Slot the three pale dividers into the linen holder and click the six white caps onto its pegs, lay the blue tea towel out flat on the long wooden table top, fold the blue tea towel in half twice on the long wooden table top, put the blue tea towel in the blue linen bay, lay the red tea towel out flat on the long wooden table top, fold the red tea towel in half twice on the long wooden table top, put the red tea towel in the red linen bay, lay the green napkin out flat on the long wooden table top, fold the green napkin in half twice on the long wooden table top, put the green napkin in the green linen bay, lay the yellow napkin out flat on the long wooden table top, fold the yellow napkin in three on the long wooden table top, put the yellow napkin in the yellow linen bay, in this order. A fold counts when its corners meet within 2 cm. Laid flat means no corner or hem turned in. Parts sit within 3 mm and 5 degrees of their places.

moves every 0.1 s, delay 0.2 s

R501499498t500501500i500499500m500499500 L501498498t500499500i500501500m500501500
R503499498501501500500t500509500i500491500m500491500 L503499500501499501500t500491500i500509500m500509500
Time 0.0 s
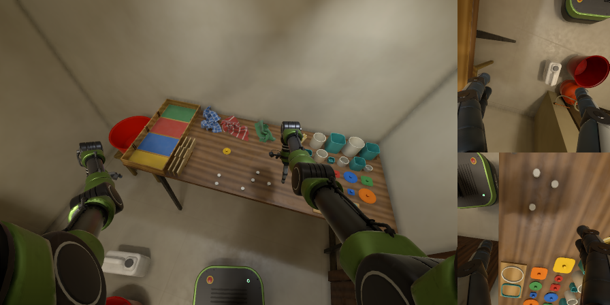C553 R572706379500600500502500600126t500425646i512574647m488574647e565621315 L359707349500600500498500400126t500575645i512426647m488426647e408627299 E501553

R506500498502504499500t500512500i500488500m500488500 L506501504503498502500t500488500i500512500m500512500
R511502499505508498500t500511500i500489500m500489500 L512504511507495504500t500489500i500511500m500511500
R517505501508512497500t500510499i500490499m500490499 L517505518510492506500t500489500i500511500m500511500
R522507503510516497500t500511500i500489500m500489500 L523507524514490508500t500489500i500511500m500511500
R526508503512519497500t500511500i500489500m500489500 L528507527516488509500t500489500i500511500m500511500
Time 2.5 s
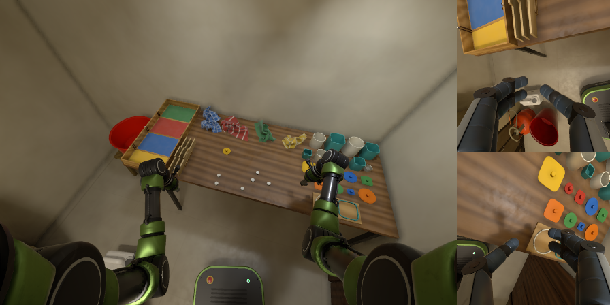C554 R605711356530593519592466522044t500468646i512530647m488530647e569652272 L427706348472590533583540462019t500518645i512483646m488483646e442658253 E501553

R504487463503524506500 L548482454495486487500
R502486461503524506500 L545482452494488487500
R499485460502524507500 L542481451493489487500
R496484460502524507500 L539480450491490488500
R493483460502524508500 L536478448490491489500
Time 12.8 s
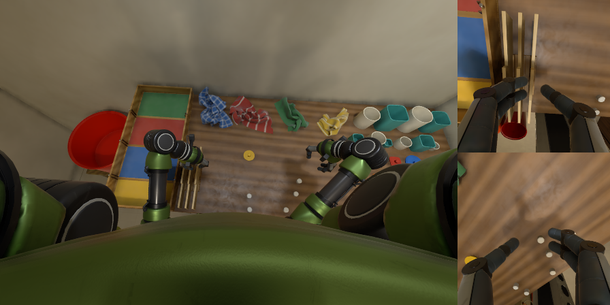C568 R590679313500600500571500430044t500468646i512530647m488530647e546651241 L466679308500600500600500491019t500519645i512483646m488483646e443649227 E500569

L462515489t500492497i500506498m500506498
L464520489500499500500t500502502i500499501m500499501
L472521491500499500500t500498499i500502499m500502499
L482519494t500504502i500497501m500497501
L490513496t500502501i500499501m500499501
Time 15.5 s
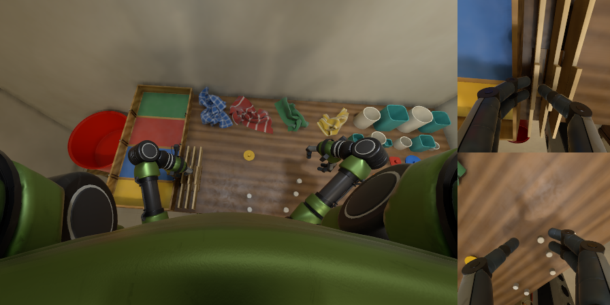C568 R590679313500600500571500430044t500468646i512530647m488530647e546651241 L449693303500600500600500493011t500515645i512486647m488486647e452647221 E500569

hold
hold
Lt500495500i500505500m500505500
hold
Lt500495500i500505500m500505500
Lt500499500i500501500m500501500
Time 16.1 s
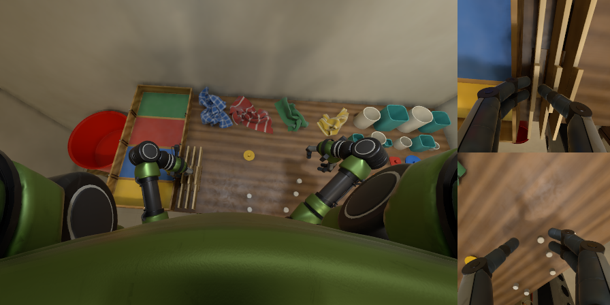C568 R590679313500600500571500430044t500468646i512530647m488530647e546651241 L449693303500600500600500493010t500514645i512487647m488487647e452647221 E500569

Lt500491496i500507497m500507497
Lt500482490i500514493m500514493
Lt500476486i500519490m500519490
hold
Li500519491m500519491
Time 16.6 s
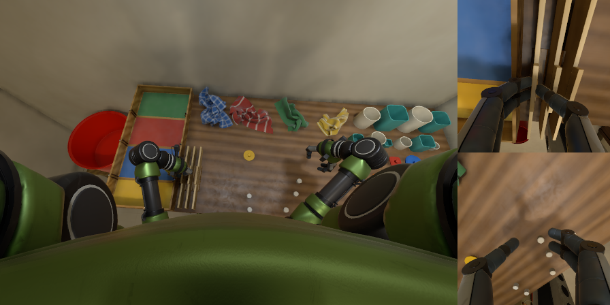C568 R590679313500600500571500430044t500468646i512530647m488530647e546651241 L449694303500600500600500493002t500510645i512491646m488491646e452647221 E500569

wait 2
R500497499 L500498499
R500491499e500492500 L500492499e500492500
R500483499e500483500 L500483499e500483500
R500473499e500475500 L500473500e500475500
R500466499e501472501 L499465500e500472501
R499465499e501471501 L499465500e500471501
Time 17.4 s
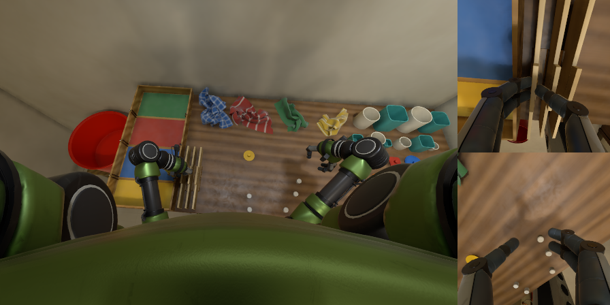C568 R590678313500600500571500430044t500468646i512530647m488530647e546650241 L449692303500600500600500493001t500509644i512491646m488491646e452646221 E500569

R499467500e501471501 L499467499e500471500
R499470500e500471500 L500470499e500471500
R500471500e500471500 L500470499e500471499
R500475499e499471499 L500474499e500471499
R500482499e498475498 L500481499e500475499
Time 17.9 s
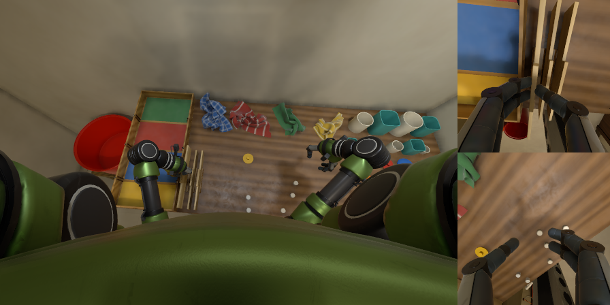C568 R591679312500600500571500429044t500468646i512530647m488530647e547652241 L450693303500600500600500492001t500509644i512491646m488491646e452648222 E500569

hold
hold
hold
L500499500
hold
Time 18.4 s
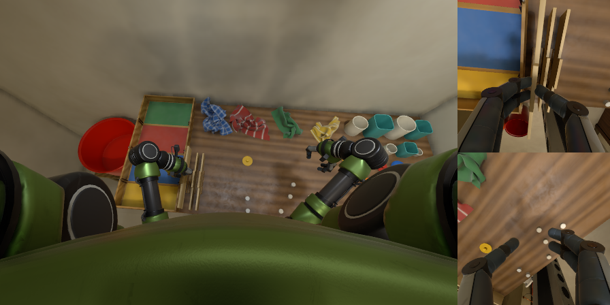C568 R593677314500600500572500430044t500468646i512530647m488530647e549648242 L452691304500600500600500494001t500509644i512491646m488491646e455644222 E500569

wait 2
L498499502500498500500
L497499505500496500500t500479488i500519490m500519490
L494499510500494500500
L491500514500491500500
L487500520500488500500
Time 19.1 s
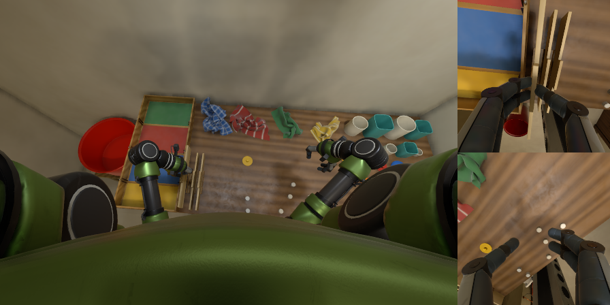C568 R593677314500600500572500430044t500468646i512530647m488530647e549648242 L451691305500600500600500496001t500509644i512491646m488491646e455645222 E500569

L484500524500485500500
L483499528501482500500
L482498530501481500500
L481498531501480500500
L480498531500480500500
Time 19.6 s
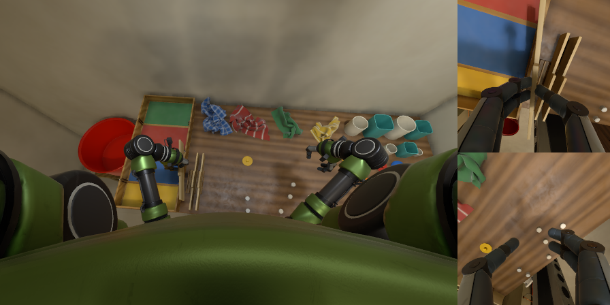C568 R593677314500600500572500430044t500468646i512530647m488530647e549648242 L446691313500600500599500514001t500509644i512491646m488491646e455646229 E500569

L480499531500480500500
L481499531500480500500
L480500531501480501500
L480500531501480501500
L480500531501480501500
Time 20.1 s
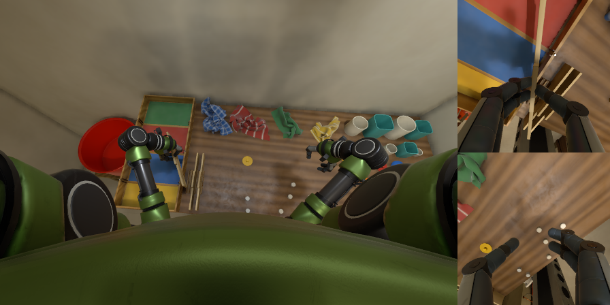C568 R593677314500600500572500430044t500468646i512530647m488530647e549648242 L438691325501600500592499540001t500509644i512491646m488491646e452648238 E500569

L480500532500480500500
L481500532500480500500
L481500534500480500500
L482500534501480500500
L483500535501480500500
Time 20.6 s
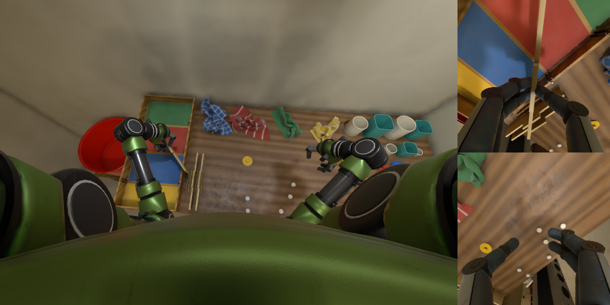C568 R593677314500600500572500430044t500468646i512530647m488530647e549648242 L431692338500600499578500563001t500509644i512491646m488491646e449649247 E500569

L484501535501480500500
L485501536501479500500
L486501537501479501500
L486501538501480501500t500479489i500520490m500520490
L486501539501480501500
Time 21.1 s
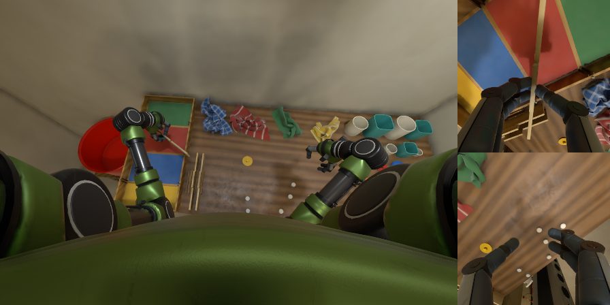C569 R594681309500600500571500429044t500468646i512530647m488530647e549652238 L426696349501600500559500581001t500509644i512491646m488491646e446653254 E500569

L486501540500480500500
L485501541500480500500
L485501541501480500500
L486501540501481500500
L487501537501481500500
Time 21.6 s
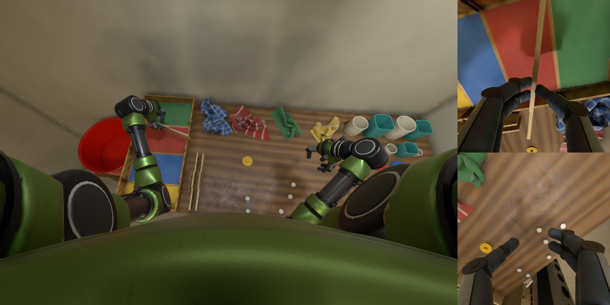C569 R594681309500600500571500429044t500468646i512530647m488530647e549652238 L420697365501600499535500594001t500509644i512491646m488491646e442651266 E500569

L489500532501483500500
L490500527501486501500
L492500521501489501500
L494500515501492501500
L496499508
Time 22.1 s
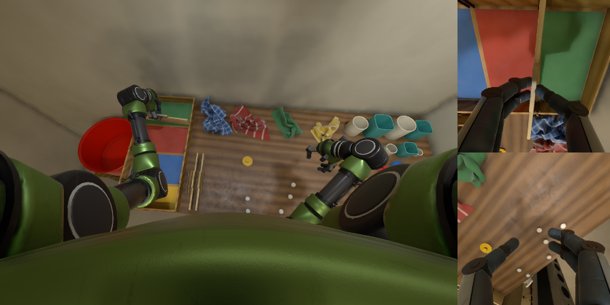C569 R594681309500600500571500429044t500468646i512530647m488530647e549652237 L416698378500600500513500599001t500509644i512491646m488491646e439648277 E500569

hold
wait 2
L500499499500500500500
hold
hold
L500499499499500500500
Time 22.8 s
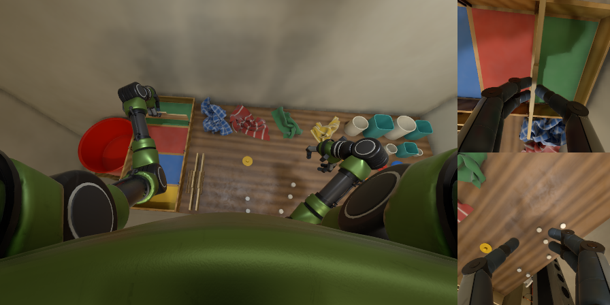C569 R594681309500600500571500429044t500468646i512530647m488530647e549652237 L414698382500600501508499600001t500509644i512491646m488491646e438646281 E500569

L500500499
L500500499498500500500
L500501498497500500500
L500501498496500500500
L500502499495500500500
L500502499496500500500
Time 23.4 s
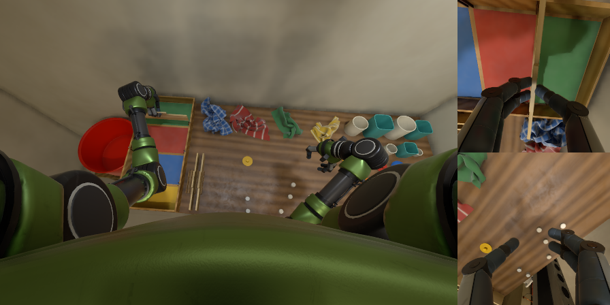C569 R594681309500600500571500429044t500468646i512530647m488530647e549652237 L414698381500600498508502600001t500509644i512491646m488491646e438646282 E500569

L499503500496500500500
L499505499
L499506499
L500506500t500480490
L500506500
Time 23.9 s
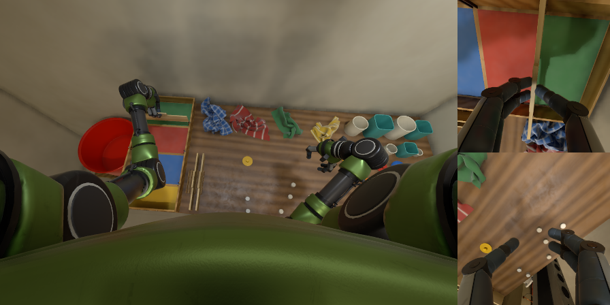C569 R594681309500600500571500429044t500468646i512530647m488530647e549652237 L414700381500600493508507599001t500509644i512491646m488491646e437645285 E500569

L500505500
L500503499
L500502499
hold
hold
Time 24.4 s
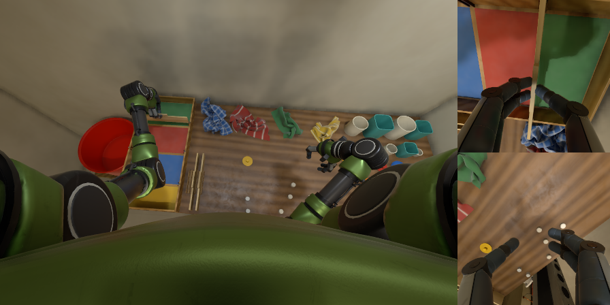C569 R594681309500600500571500429044t500468646i512530647m488530647e549652237 L414702381500600492508508599001t500509644i512491646m488491646e437644285 E500569

hold
hold
hold
hold
L500498498
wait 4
L501500499
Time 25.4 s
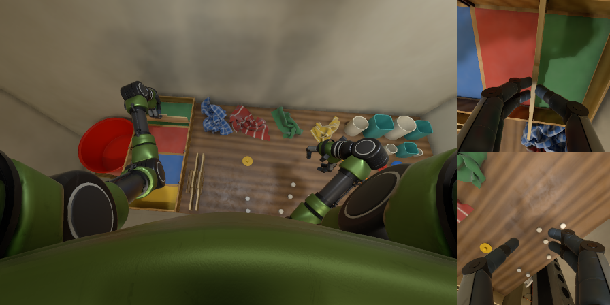C569 R594681309500600500571500429044t500468646i512530647m488530647e549652237 L414703381500600492508507599001t500509644i512491646m488491646e437645285 E500569

L501501499
L501503499
L501504499
L500505499
L500506499
L500506499
L500506499
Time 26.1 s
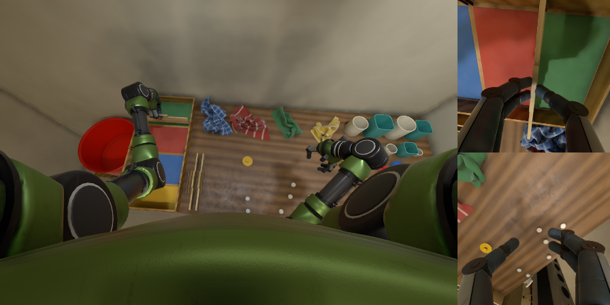C569 R594681309500600500571500429044t500468646i512530647m488530647e549652237 L414704381500600492508508599001t500509644i512491646m488491646e437645285 E500569

L500505499
L500504499
hold
hold
hold
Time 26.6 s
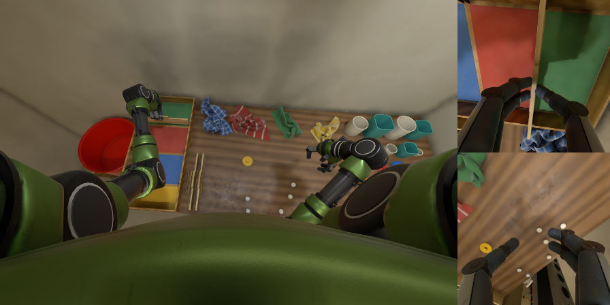C569 R594681309500600500571500429044t500468646i512530647m488530647e549652237 L414707381500600492508508599001t500509644i512491646m488491646e437645285 E500569

hold
L500500499
L500502499
L500504499
L500506499
L500507499
L501508498
